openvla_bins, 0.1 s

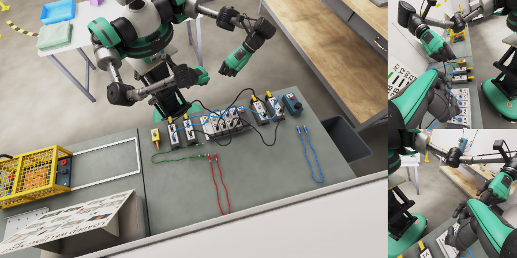R 0 -205 818, -13 24 96, 69 -67 26, 12, tips 17 28 107, 17 66 108, 6 43 74, -10 40 66, -21 39 59. L 151 -261 833, -7 26 96, 78 -59 22, 11, tips 17 -29 106, 17 -66 108, 6 -43 74, -10 -40 66, -21 -39 59. Base. Camera 992, -9 -45 -89

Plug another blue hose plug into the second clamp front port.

128 128 128 128 128 128 30 128 128 128 128 128 128 128 128 128 128 128 128 128 128 128 128 128 128 128 128 128 29 128 128 128 128 128 128 128 128 128 128 128 128 128 128 128 132 144 124
